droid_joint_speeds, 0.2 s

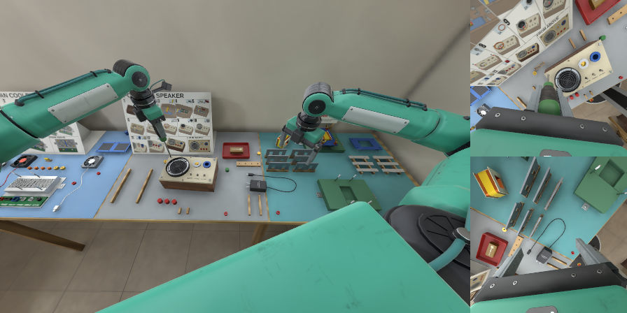R joints 76 79 -73 129 90 -94 -61, 424 -373 185, 0 0 -100, -94 -34 0, 110. L joints 93 23 -87 81 91 -92 -9, 664 79 221, 2 -2 -100, -92 -39 -1, 29. Torso joints 625. Base. Head -20 49. Camera 128 -29 612, 62 -23 -75, -34 -94 0

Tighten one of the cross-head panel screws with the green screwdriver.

[-0.03, 0.00, -0.02, 0.00, -0.03, 0.04, 0.00, 0.00, -0.04, 0.01, 0.02, 0.02, 0.00, 0.00, -2.15, 1.00, 0.016, 0.000, 0.000, 0.00, 0.00, 0.00]
